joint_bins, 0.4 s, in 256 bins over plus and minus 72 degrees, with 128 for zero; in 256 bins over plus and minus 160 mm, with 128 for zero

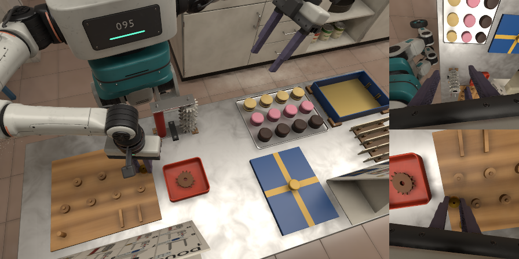R joints 100 26 -101 99 -81 82 -84, 445 -83 903, 0 1 -100, -42 -91 0, 26. L joints -16 103 44 104 132 -98 126, 355 331 1114, 4 -42 -91, 100 9 0, 72. Torso joints 328. Base. Camera 741 -61 1573, -46 22 -86, 40 92 2

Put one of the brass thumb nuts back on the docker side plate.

132 127 131 128 131 132 127 34 128 128 128 128 128 128 128 144 128 128 128 128
